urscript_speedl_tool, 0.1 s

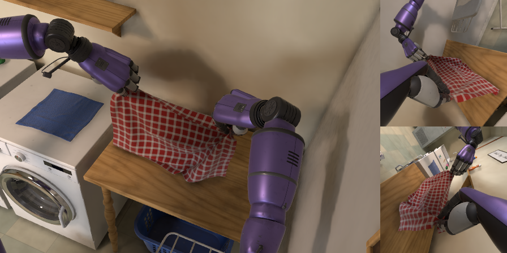R 239 884 890, 19 87 44, -86 -7 51, 0, tips 27 68 218, 37 93 220, 7 91 219, -22 88 213, -48 91 191. L -193 863 1055, 22 81 55, -87 -10 49, 0, tips 26 -67 219, 36 -91 221, 6 -90 220, -22 -88 212, -48 -92 191. Camera 1222, 7 70 71, 100 -9 0

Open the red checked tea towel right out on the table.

speedl(in_tool([-0.051, -0.057, -0.215, -0.12, -0.54, -0.08]), a=5) # right
rq_move(255) # right
set_thumb([0.000, 0.000, 0.000]) # right
set_index([0.000, 0.000, 0.000]) # right
set_middle([0.000, 0.000, 0.000]) # right
set_ring([0.000, 0.000, 0.000]) # right
set_little([0.000, 0.000, 0.000]) # right
speedl(in_tool([-0.042, -0.032, -0.170, -0.02, -0.20, -0.03]), a=5) # left
rq_move(255) # left
set_thumb([0.000, 0.000, 0.000]) # left
set_index([0.000, 0.000, 0.000]) # left
set_middle([0.000, 0.000, 0.000]) # left
set_ring([0.000, 0.000, 0.000]) # left
set_little([0.000, 0.000, 0.000]) # left
